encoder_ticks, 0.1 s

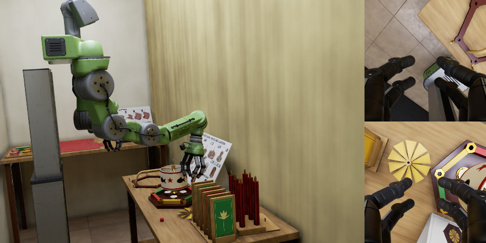R joints -24 17 43 40 117 151 26, 499 -11 160, -22 -11 -97, -43 90 0, 36, tips 19 -26 147, 18 26 147, -18 26 147, -18 -26 147. L joints 70 -17 79 45 128 137 -167, 223 592 200, -1 0 -100, 71 -71 0, 30, tips 18 23 147, 18 -23 147, -18 -23 147, -18 23 147. Torso joints 759. Base. Camera -19 -1559 642, 30 94 -14, 95 -31 -6
1773,2241,2533,2502,3382,3761,2344,36,19,-26,147,18,26,147,-18,26,147,-18,-26,147,2846,1856,2948,2560,3505,3607,147,30,18,23,147,18,-23,147,-18,-23,147,-18,23,147,759,0,0,2048

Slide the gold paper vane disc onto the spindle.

1769,2265,2513,2414,3355,3718,2214,36,19,-26,147,18,27,147,-18,26,147,-18,-25,147,2847,1855,2948,2560,3505,3607,147,30,18,23,147,18,-23,146,-18,-23,146,-18,23,146,759,0,0,2048
